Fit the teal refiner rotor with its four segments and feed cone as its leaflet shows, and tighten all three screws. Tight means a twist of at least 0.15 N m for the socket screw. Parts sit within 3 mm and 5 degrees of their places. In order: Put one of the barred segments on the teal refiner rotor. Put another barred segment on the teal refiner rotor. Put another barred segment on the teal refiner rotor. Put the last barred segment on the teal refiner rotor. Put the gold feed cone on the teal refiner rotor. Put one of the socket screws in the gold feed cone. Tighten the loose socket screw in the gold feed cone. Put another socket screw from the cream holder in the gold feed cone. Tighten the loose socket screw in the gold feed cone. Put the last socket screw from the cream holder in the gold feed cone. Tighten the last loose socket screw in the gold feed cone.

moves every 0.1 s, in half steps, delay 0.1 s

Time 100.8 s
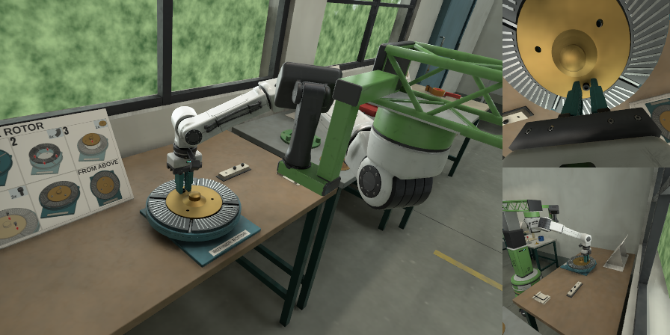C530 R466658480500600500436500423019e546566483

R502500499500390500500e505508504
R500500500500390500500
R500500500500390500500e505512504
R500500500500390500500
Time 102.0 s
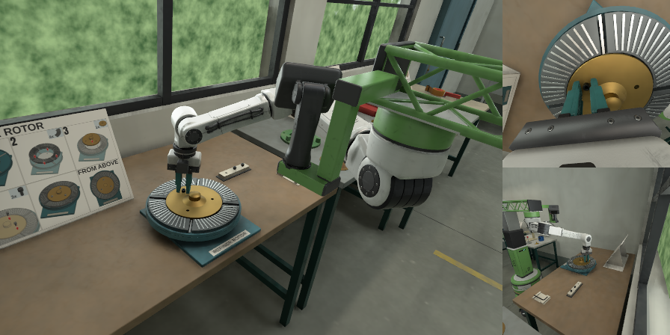C530 R466658480500600499597500522019e548573485

R500500500500388500500e503504501
R500500500500390500500
R500498500500390500489e501508502
R500500500500390500500e506502501
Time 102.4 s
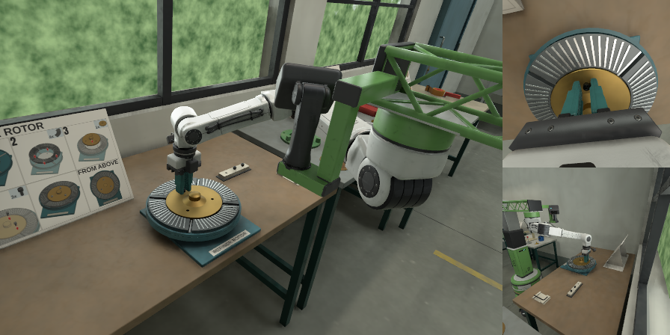C530 R466658479501600500549500587019e548575485

R501498502500398500500
R502500499500436500500
R500498500500484500500
R500500500500542500500e499492498
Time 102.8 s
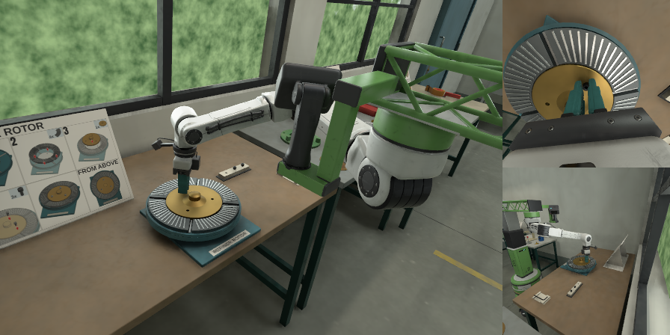C530 R466658480501600500504500600012e549576485

R500500500500588500500
R500500500500606500495e502492499
R500500500500610500500
R500500500500610500500e497496499
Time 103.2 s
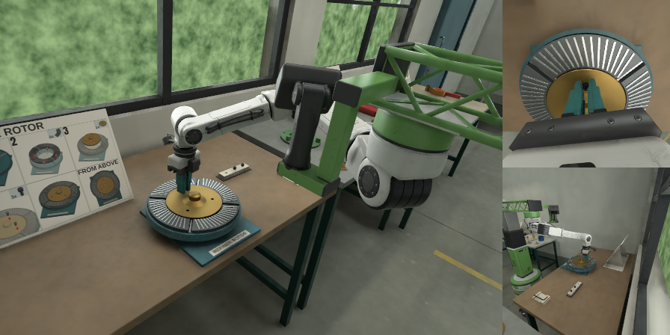C530 R466658480501600500569500572012e548575485

R499500498500610500500e499490498
R499500498500610500500
R499500498500610500500e499494498
R500500500500610500500e499490498
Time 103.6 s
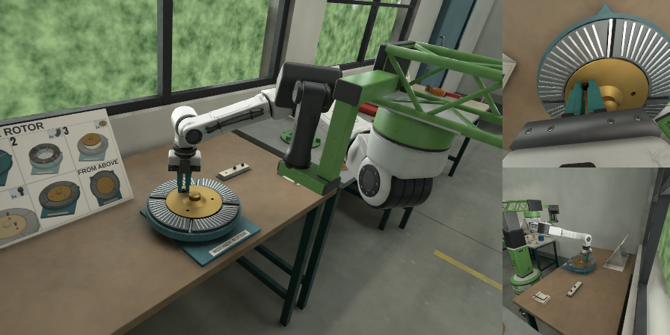C530 R466658480500600500600500497012e548573485

R500500500500612500500
R500500500500612500500e498486497
R499500498500610500500
R499500498500610500500e498488497
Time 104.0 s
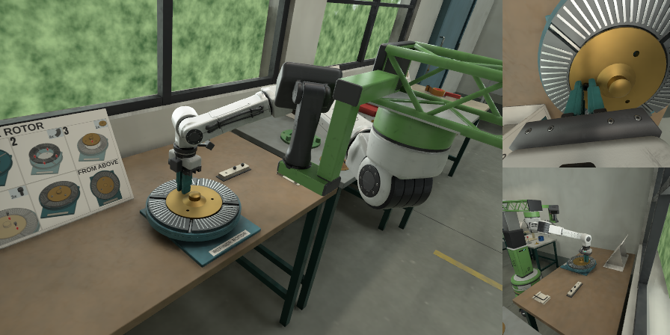C530 R466658480500600500565500424012e548571484

R499500498500610500500
R500500500500610500500e495486496
R500500500500610500500
R500500500500610500500e495488496
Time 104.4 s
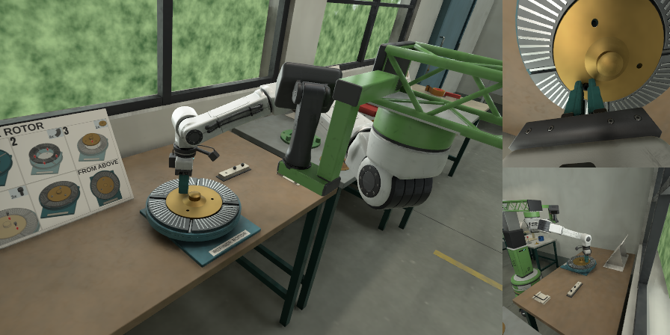C530 R466658480500600500488500401012e547568483

R500500500500610500500
R500500500500610500500e494486494
R500500500500610500500
R500500500500612500500e494486494
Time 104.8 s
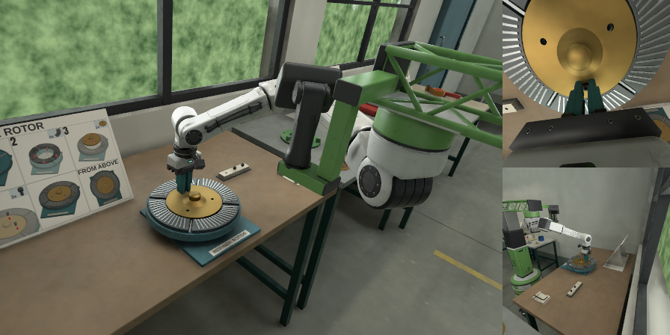C530 R466658480500600500419500442012e546565482

R500500500500612500500
R500500500500610500500e490484492
R500500500500610500500
R500500500500610500500e489482491
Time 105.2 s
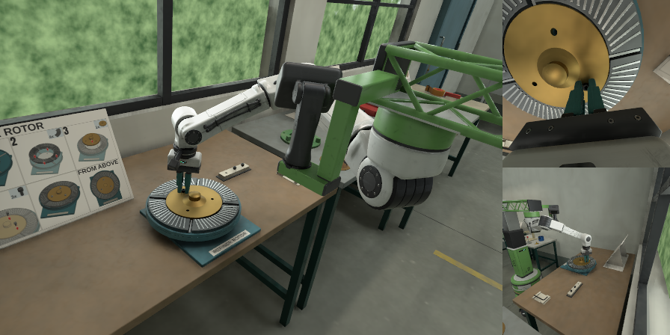C530 R466658480500600500402500521012e544562481

R500500500500610500514
R500500500500610500506e488480489
R500500500500604500500e483476485
R500500500500564500500
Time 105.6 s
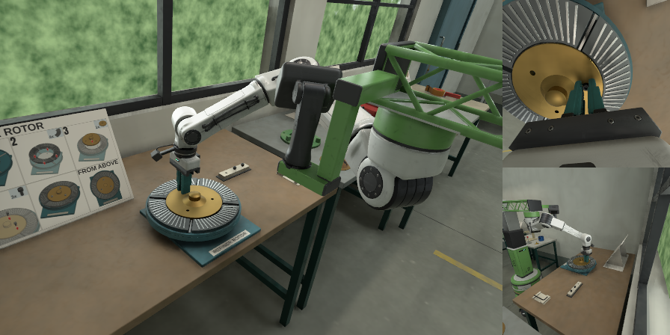C530 R466658480500600500448500585021e541557478

R500498500500522500500
hold
hold
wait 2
R502500499500454500500e502506503
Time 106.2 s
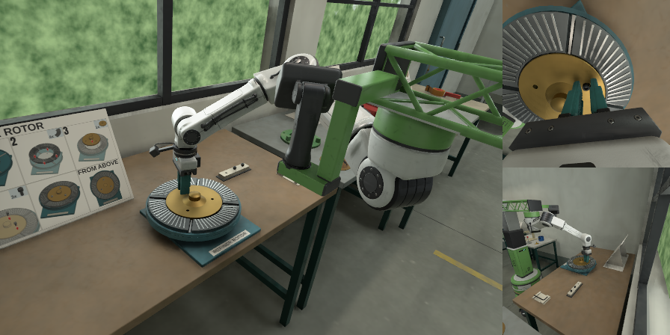C530 R466658480500600500457500590018e541557478

R502500499500408500500
R500500500500392500500e509520511
R499500498500390500500
R500500500500390500500e508518509
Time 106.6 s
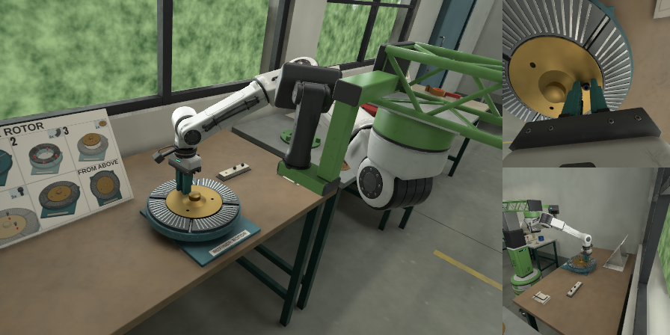C530 R466658480500600500411500546018e543561480

R500500500500390500500
R499498498500388500500e507516507
R500498500500388500500
R500500500500390500500e509512506
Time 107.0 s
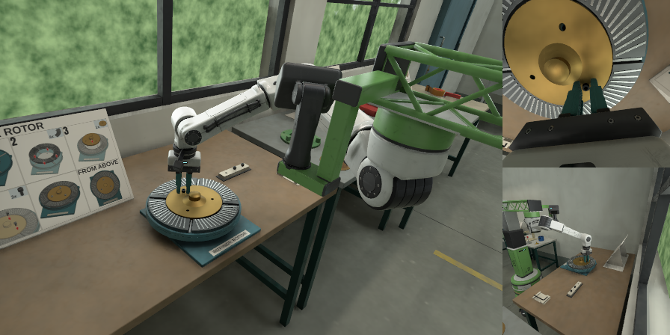C530 R466658480500600500406500465018e545565482

R500500500500390500500
R502500499500390500500e506514506
R502500499500390500500
R500498500500390500500e505512504
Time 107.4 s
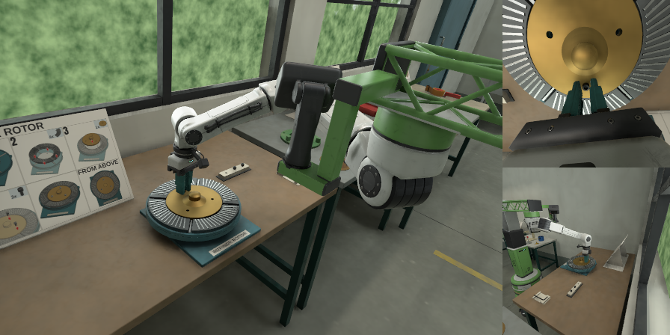C530 R466658480500600500463500407018e547568483

R500500500500390500500
R500500500500390500500e504508502
R500500500500390500500
R500498500500390500500e504508502
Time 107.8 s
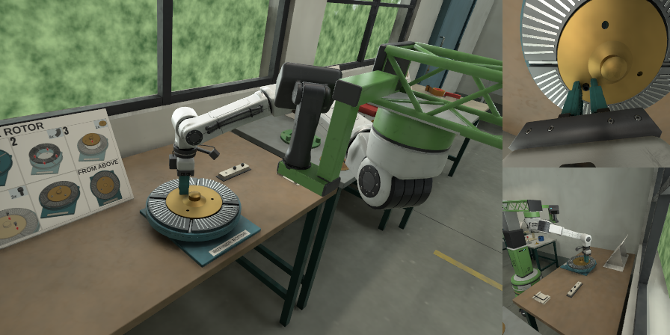C530 R466658480500600500543500410018e547570484

R500500500500390500500
R499500498500388500500e504510502
R502500499500388500500e501506502
R500498500501390502500
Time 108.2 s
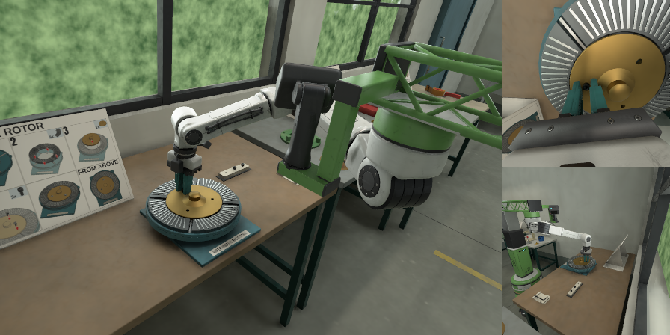C530 R466658480500600499596500472018e548572484

R500498500501390502500e504506502
R500500500500390500500
R502500499500390500500e498508501
R502500499500390500500
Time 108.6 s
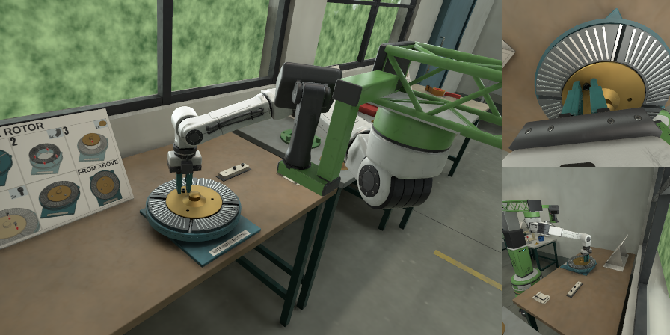C530 R466658480500600500586500551018e548574485

R500498500500390500489e500502500
R500500500500390500500
R500498500500396500500e503502501
R500498500500436500500
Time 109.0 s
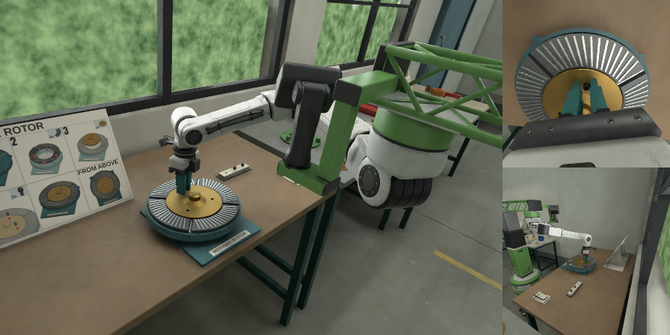C530 R466658479500600500521500598018e549575485

R500500500500484500500
R500500500500542500500
R500500500500588500500e500498500
R500500500500608500500
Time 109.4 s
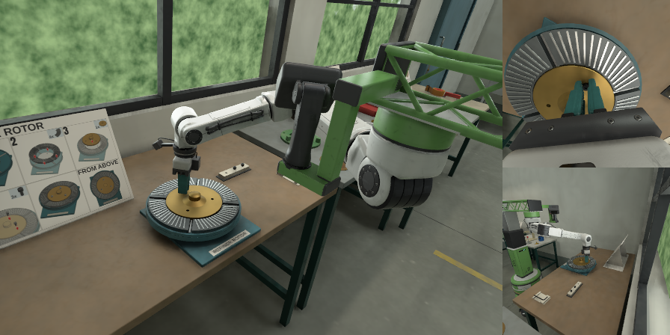C530 R466658480500600500525500597012e549575485

R500500500500610500495e499492498
R500500500500610500500
R499500498500610500500e499492498
R499500498500610500500e496490498
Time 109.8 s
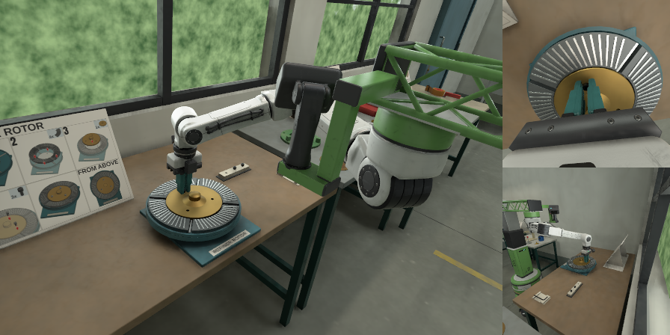C530 R466658480500600500588500547012e548574485

R499500498500610500500
R500500500500612500500e499492498
R500500500500612500500e498484497
R500500500500610500500
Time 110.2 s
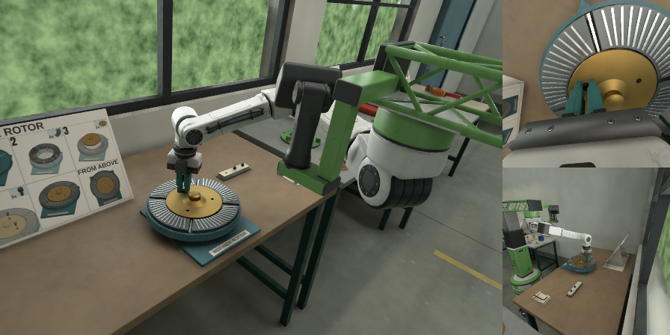C530 R466658480500600500594500466012e548572484

R499500498500610500500e496492498
R499500498500610500500
R499500498500610500500e495488496
R500500500500610500500
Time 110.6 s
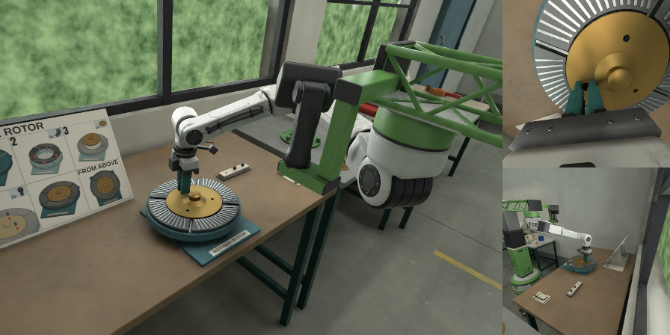C530 R466658480500600500539500408012e547570484

R500500500500610500500e494484494
R500500500500610500500
R500500500500610500500e492490496
R500500500500610500500
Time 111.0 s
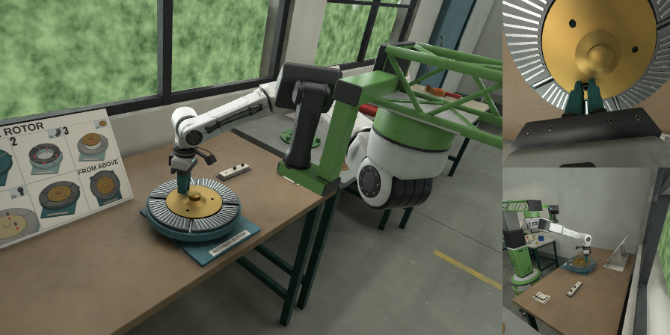C530 R466658480500600500458500409012e546567483

R500500500500612500500e491486494
R500500500500612500500
R500500500500610500500e490482492
R500500500500610500500
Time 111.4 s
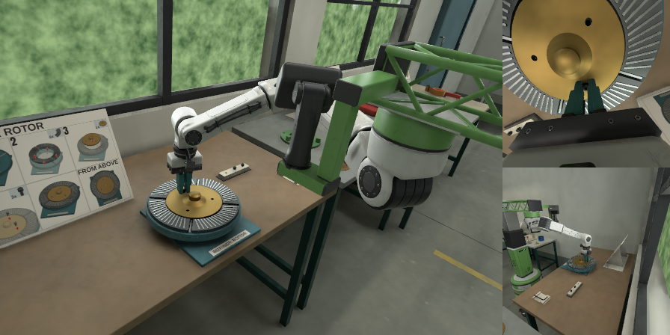C530 R466658480500600500405500470012e544564481

R500500500500610500500e493484493
R500500500500610500500
R500500500500610500514e488480489
R500500500500610500507
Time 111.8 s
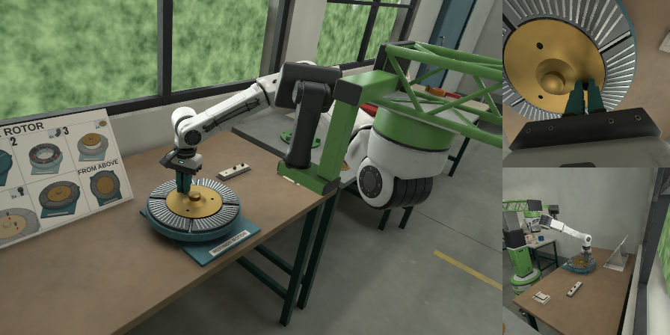C530 R466658480500600500413500550012e543560480

R500500500500604500500e486476486
R500500500500566500500
hold
hold
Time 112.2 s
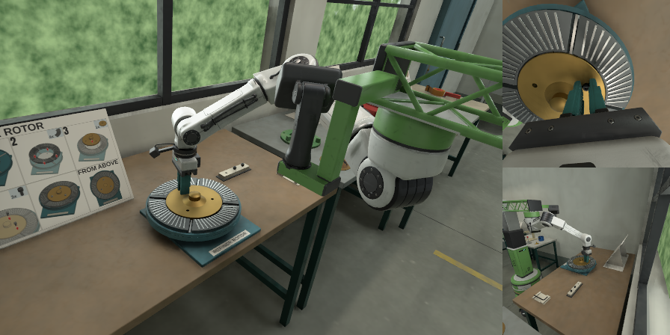C530 R466659480500600500457500590019e541557478

hold
hold
hold
R502500499500456500500
R502500499500412500500e508514509
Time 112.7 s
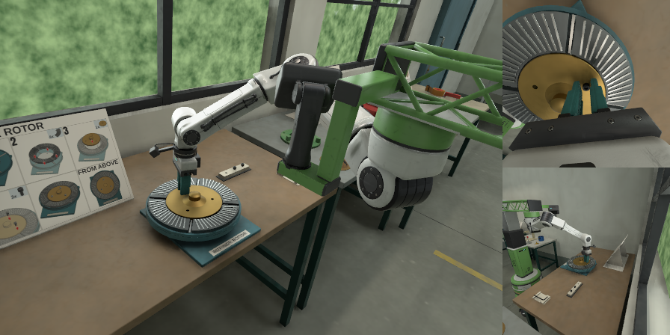C530 R466659480500600500445500584019e541558478

R500500500500398500500
R499498498500396500500e508516509
R501500502500396500500
R500498500500394500500e507516507
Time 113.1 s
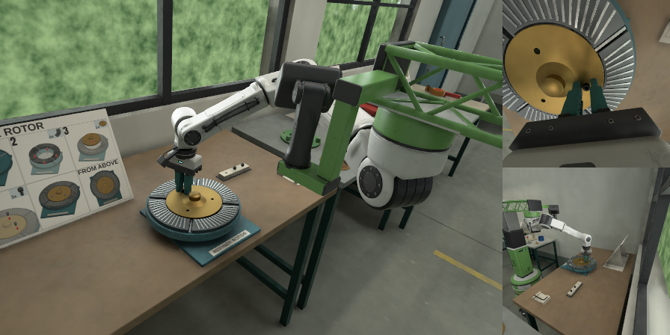C530 R466658480500600500402500521019e543561480

R502500499500394500500
R499498498501396502500e507514507
R500500500500396500500
R500498500500396500500e503514505
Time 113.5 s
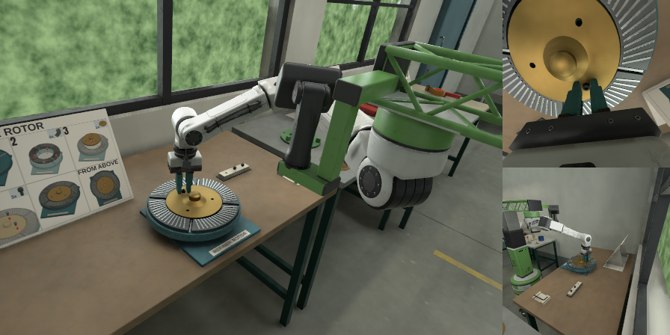C530 R466658480500600500416500445019e545565482

R500500500500396500500
R502498499500394500500e505510504
R502500499500394500500
R500498500500396500500e502510503
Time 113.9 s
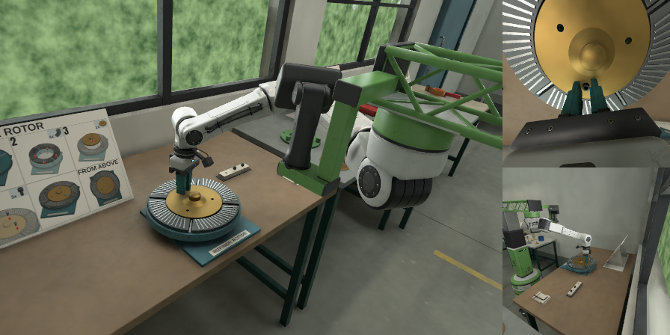C530 R466658480499600500480500402019e547568483

R500500500500396500500
R500500500500396500500e502512503
R500500500500396500500
R499496498501394502500e504506502
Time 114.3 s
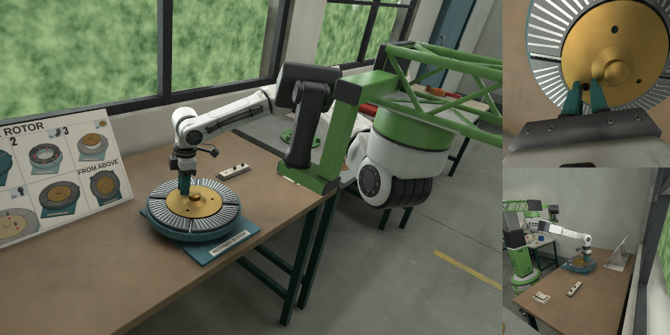C530 R466658480500600500555500416019e547571484

R502498499500394500500
R502500499500396500500e501508502
R500500500500396500500
R500498500501396502500e501506502
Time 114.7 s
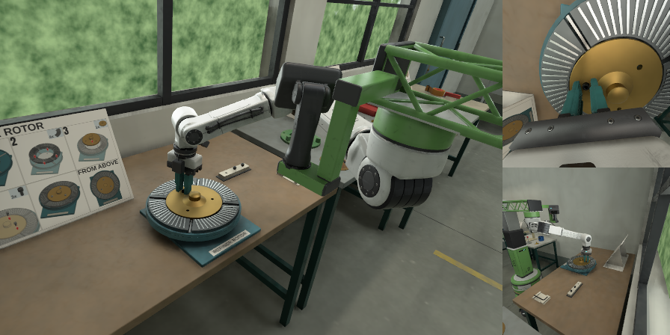C530 R466658480500600499598500480019e548572484

R500498500500396500500
R500498500500394500481e503504501
R500500500500394500500
R500500500500402500500e503504501
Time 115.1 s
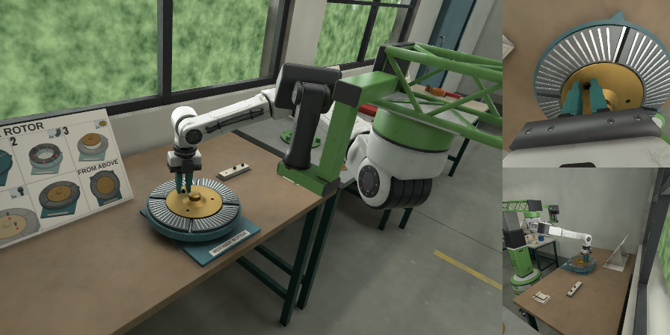C530 R466658480500600500583500556018e548574485

R500500500500440500500
R500498500500486500500
R500498500500544500500
R500498500501588502500e500494500
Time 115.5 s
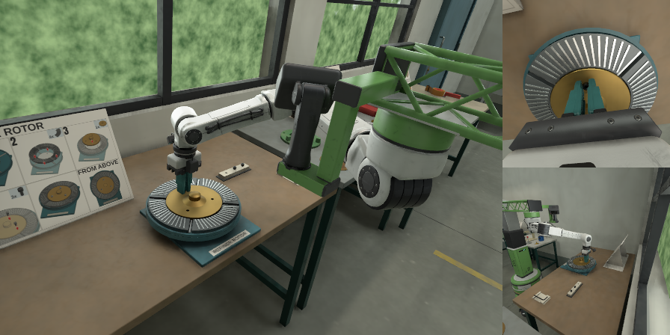C530 R466658480501600499575500566012e548574485

R500498500501608502500
R500498500500610500500e496488498
R500498500500610500500
R500498500500610500500e496490498
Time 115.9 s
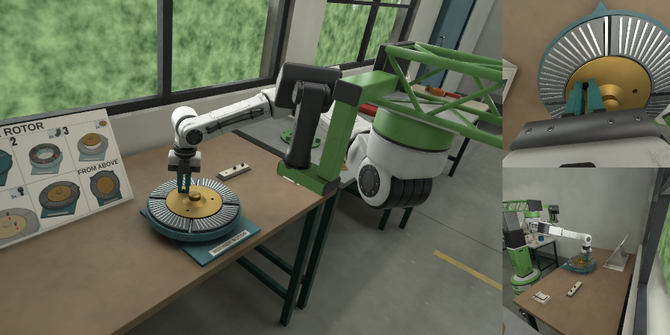C530 R466658480500600500600500490012e548572484

R500498500500612500500
R500498500500612500500e498486497
R500498500500610500500
R500498500500602500500e495486496
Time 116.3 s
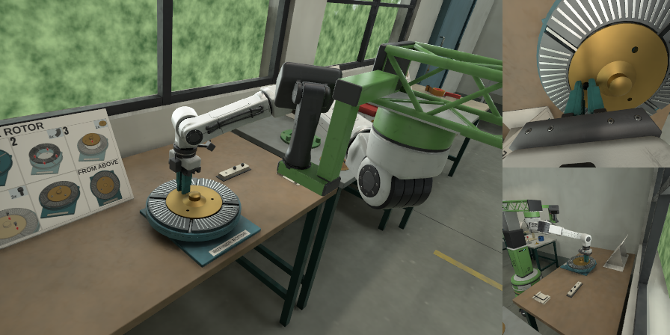C530 R466658480500600500560500420012e548570484

R500498500500564500500
R500498500500524500500
hold
hold
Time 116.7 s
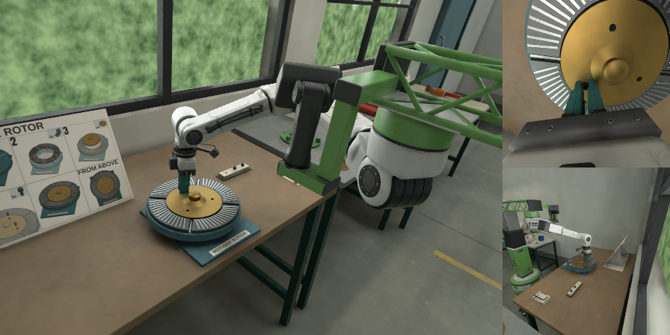C530 R466658480500600500534500406012e547569484

R500498500500500500515
R500498500500500500505
hold
hold
R502500499500494500500
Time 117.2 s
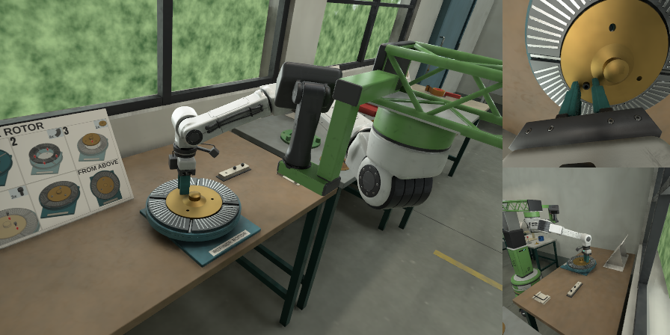C530 R466658480499600500534500406018e547569484

R502500499500470500500
R502500499500446500500
R500500500500434500500e501508502
R500500500500436500500
